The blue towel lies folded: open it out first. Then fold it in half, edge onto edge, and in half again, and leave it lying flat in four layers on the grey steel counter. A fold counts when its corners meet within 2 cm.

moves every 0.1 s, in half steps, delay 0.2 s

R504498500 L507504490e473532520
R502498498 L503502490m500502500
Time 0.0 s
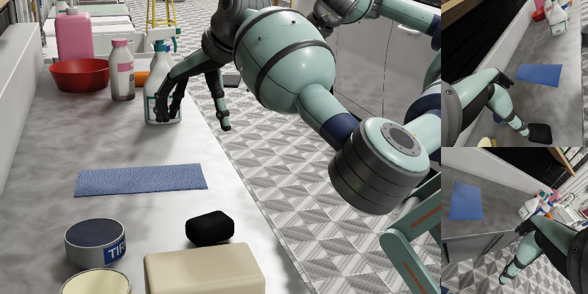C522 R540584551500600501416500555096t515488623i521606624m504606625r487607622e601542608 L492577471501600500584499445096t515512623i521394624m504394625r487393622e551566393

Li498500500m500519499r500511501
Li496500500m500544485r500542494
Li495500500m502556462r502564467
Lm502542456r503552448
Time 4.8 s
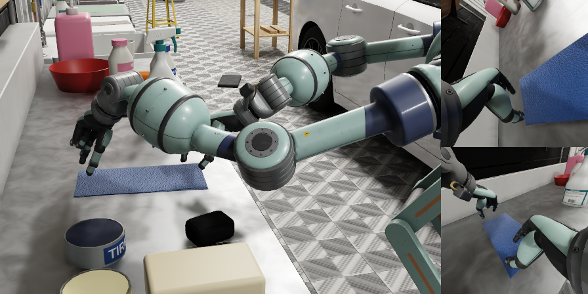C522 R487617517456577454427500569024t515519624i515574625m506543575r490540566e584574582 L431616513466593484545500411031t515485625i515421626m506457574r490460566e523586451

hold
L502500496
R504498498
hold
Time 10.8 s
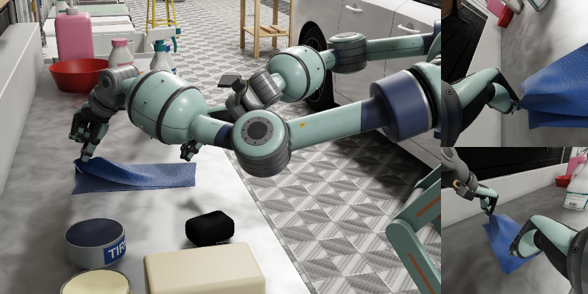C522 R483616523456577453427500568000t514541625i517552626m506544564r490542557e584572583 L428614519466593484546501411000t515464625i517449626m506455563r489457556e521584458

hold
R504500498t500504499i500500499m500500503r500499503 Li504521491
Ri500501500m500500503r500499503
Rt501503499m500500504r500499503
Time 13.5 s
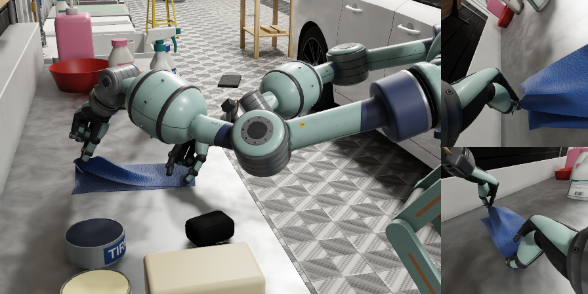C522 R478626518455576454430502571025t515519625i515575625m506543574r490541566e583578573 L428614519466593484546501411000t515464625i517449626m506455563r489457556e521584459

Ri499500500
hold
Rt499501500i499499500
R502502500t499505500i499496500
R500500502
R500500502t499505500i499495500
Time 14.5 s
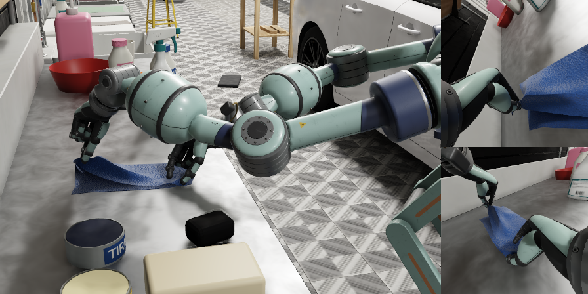C522 R477627519455576454430501571015t516526625i515568625m506543574r490541566e583578573 L428614519466593484546501411000t515464625i517449626m506455563r489457556e521584459

R500500504t499505500i500495500
R500502504t499505500i500495500
R500502504t499506500i500494500
R500500504t499507499i500494500
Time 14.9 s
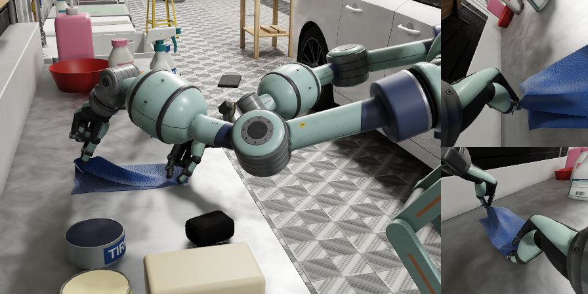C522 R476627520455576454430501571009t516530625i515564626m506543574r490541566e583578573 L428614519466593484546501411000t515464625i517449626m506455563r489457556e521584459

R500502504t499507499i501494500
R500502504t499507499i501493499
R500502504i501493500
Rt499505500i501494500
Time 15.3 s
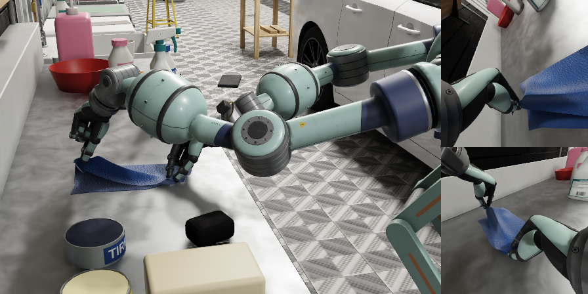C522 R475627521455576454430501571000t516536625i516557626m506543574r490541566e583578573 L428614519466593484546501411000t515464625i517449626m506455563r489457556e521584459

Rt499506499i501494499
Rt498507500i501492498
Rt499509498i501492498
Rt500522491i503478491m500500498r500500498
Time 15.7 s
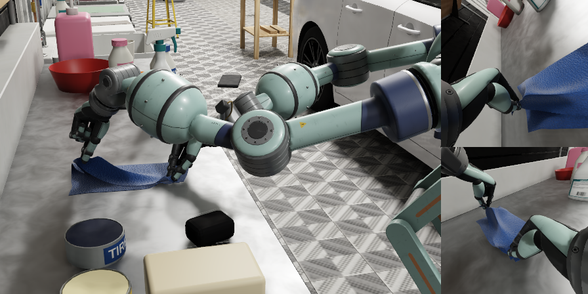C522 R475627522455576454430501571000t517538626i517554626m506543574r490541566e583578573 L428614519466593484546501411000t515464625i517449626m506455563r489457556e521584459

Rt503535482i507465481m500500497r500500497
Rt503540478i508461477m500500497
Ri507462477m500500497r500500497
Rm500500497r500500497
R504496500t502535482i507466481m500500497
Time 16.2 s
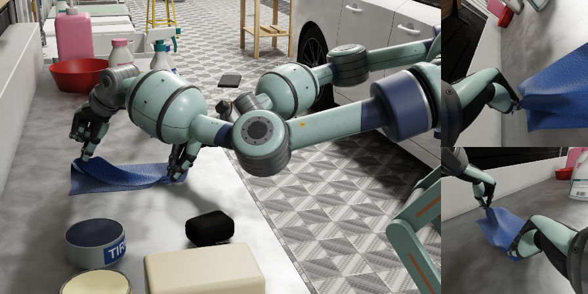C522 R475627522455576454430501571000t517538626i517552626m506544571r490541563e583578573 L428614519466593484546501411000t515464625i517449626m506455563r489457556e521584459

R504484504t502532485i506469484m500500497r500501497
R504472506t502530486i506471485m500500497
R504464506t501529487i505472486m500500497r500501497
R504460506t501527488i505473487m500500497
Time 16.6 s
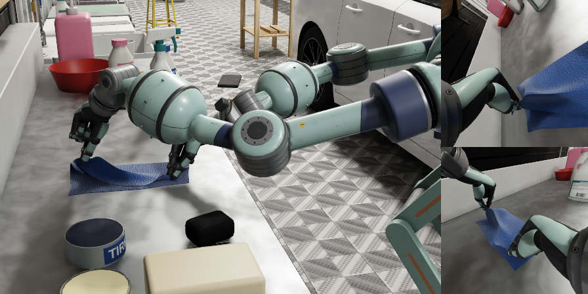C522 R475624523455576454430501571000t517538625i516553626m506544567r490541559e583576574 L428614519466593484546501411000t515464625i517449626m506455563r489457556e521584459

R503456508t501526489i505474488r500501498
R504462506m500501498r500501498
Ri505475489
R506494500t501525490
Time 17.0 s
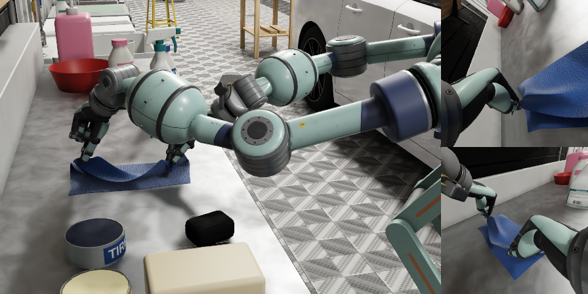C522 R474616524455576454430501571000t517538625i516553626m506544564r490543556e582572576 L428614519466593484546501411000t515464625i517449626m506455563r489457556e521584459

Ri505476489m500501499
R504498498
hold
R510486503500502500500 L506486502502500502500
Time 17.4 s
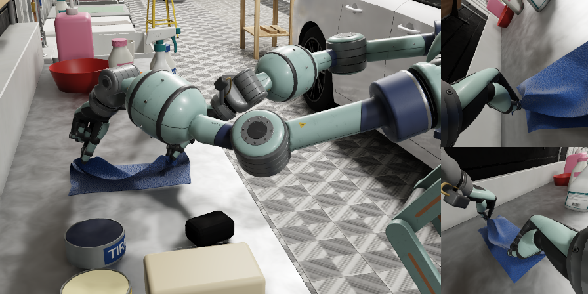C522 R475616525455576454430502571000t517538626i516553626m506545563r490543556e582571576 L428614519466593484546501411000t515464625i517449626m506455563r489457556e521584459

R519462517502506500500 L503460512504502506500
R526438530502508500500 L501438522503504510500
R532428538502510500500e508474537 L502426530505504514500
R533422542500512502500e509476539 L502422536505502514500
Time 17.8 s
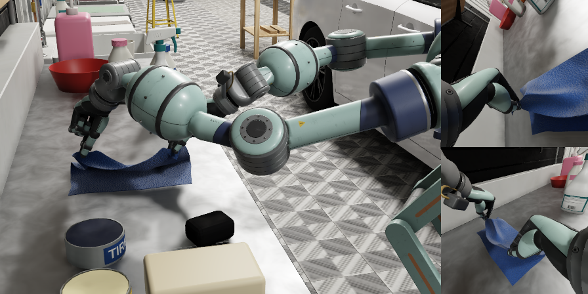C522 R477609528453577456432501574000t517538626i516553626m506545563r490543556e583568581 L427607522462592486545504411000t515464625i517449626m506455563r489457556e521582460

R531420548502514500500e512468537 L499418542507502516500
R522418558502516500500 L497416550507502518500
R508424567500514500500e512440527 L498422554507502520500
R495428576500514498500t501524490 L496426554507500520500
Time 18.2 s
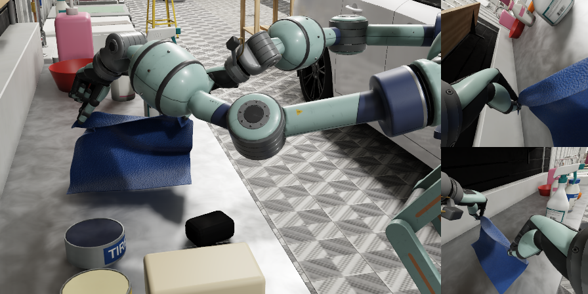C522 R482594537449577461439499579000t516538625i516553626m506545563r490543556e585562588 L426592530453588490542512410000t515464625i517449626m506455563r489457556e520578463

R487430581500514498500 L496434554507500518500
R485436581500512500500 L496440556507500518500
R486440585500512500500 L496448558507500518500
R491448576500512500500 L501458550507498516500
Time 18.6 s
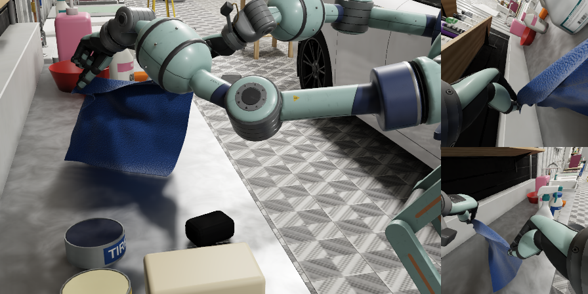C522 R479577556445577467449500586000t516538625i516553626m506545563r490543556e589548595 L424576545440580494539523411000t515463625i517449626m506455563r489457556e519571473

R498458554500510500500 L506472532507498515500
R509482515 L514492501505498510500e504502506
R520510463500500500500 L521516457500498504500
R529534430498494498500 L525534427496496496500
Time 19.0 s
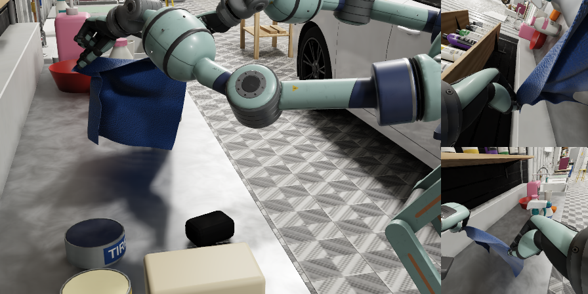C522 R478569567443577470454500589000t516538625i516553626m506545562r490543556e591544597 L424570552433574497538531413000t515463625i517449626m506455563r489457556e520570476

R529550422496490498500 L527554422493496489500
R529558430494486496500 L527560426491496485500
R528564436492484495500 L527564432489494483500
R528566436490484493500 L525564431487492483500
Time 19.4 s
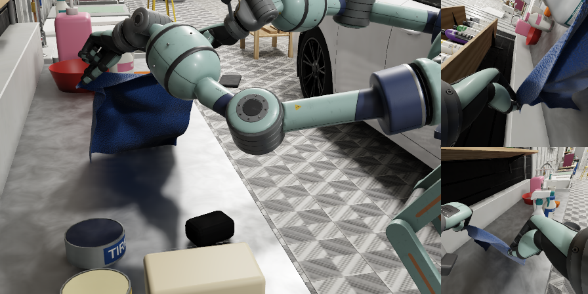C522 R482577554445577466450503587000t516538625i516553626m506545562r490543556e590546596 L428578539436576492541526412000t515463625i517449626m506455563r489457556e520576465

R529568432490484493500 L525564429487492481500
R529568432491482491500 L525562427487492477500
R526570434489482491500 L525562429486490477500
R526570436489480491500e493562484 L524562433486490477500
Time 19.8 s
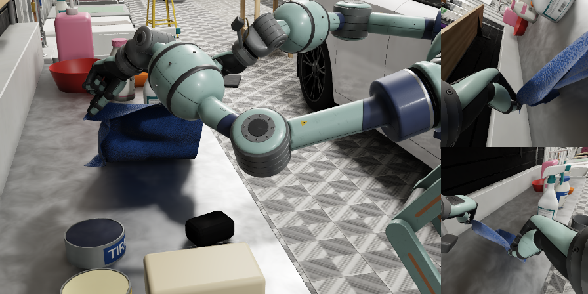C522 R488594538455576454439512578000t516538625i516553626m506545562r490543556e588556595 L434593523448583481549510413000t515463625i517449626m506455563r489457556e521583452

R526568436491480491500 L524566433486490477500
R524566437491480491500 L523566431487490477500
R524564439491480489500 L522564435487488477500
R524558443494482494500e496548476 L520560439491488479500
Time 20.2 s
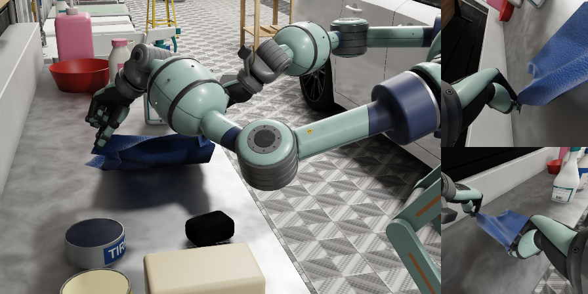C522 R493609524467575442430522568000t516538625i516553626m506545562r490543556e587567592 L439607510464588469555493417000t515463625i517449626m506455563r489457556e523585445

R524554447500482500500e498554474 L520556445497488484500
R521550455506484506500e499546478 L517552451503490490500
R516540467511486515500 L513542463510492497500
R513534479516490523500 L510536473518494505500
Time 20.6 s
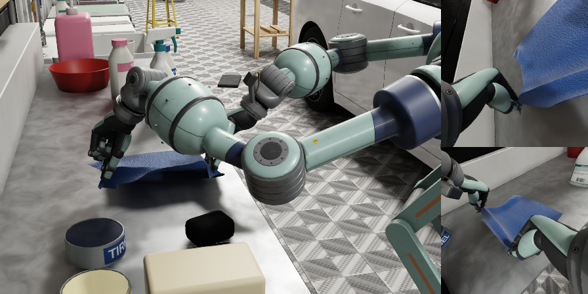C522 R497620513475575438422523558000t516538625i516553626m506545562r490543556e586576587 L443619499476590464560485422000t515464625i517449626m506455563r489457556e526588439

R511528489518492527500 L507528482523496514500
R508520495516496525500e508536495 L505520488521498513500
Re508532497 L505510492511500509500
R504506500504500504500
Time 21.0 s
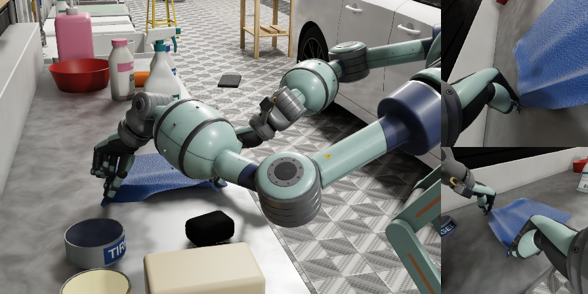C522 R499626510466576445417502555000t517539625i516554626m506545562r490543556e587581586 L444625496471593476563500422000t515464625i517449626m506455563r489457556e531593429

hold
hold
hold
hold
